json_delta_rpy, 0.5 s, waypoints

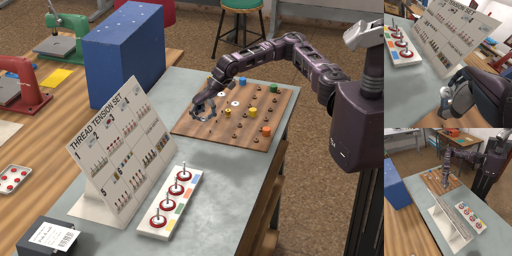R 428 -372 95, 2 25 -97, 100 -8 0, 18, tips 13 17 91, 14 59 92, 6 38 53, -9 36 47, -18 35 43. Base. Camera 834 1130 1127, -19 -80 -57, -97 25 -2

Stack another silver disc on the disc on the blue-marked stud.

{"arm": {"position": {"x": 100.6, "y": 164.2, "z": 6.6}, "rotation": {"roll": 2.3, "pitch": 0.1, "yaw": -12.5}, "grip": 0.04, "thumb": {"thumb_x": 0.9, "thumb_y": 11.0, "thumb_z": -4.0}, "index": {"index_x": 2.0, "index_y": -12.0, "index_z": -5.0}, "ring": {"ring_x": -0.5, "ring_y": -0.5, "ring_z": -0.5}, "little": {"little_x": 0.4, "little_y": 0.0, "little_z": 0.0}}, "base": {"forward": -0.1, "left": 0.0, "turn_left": 0.0}}
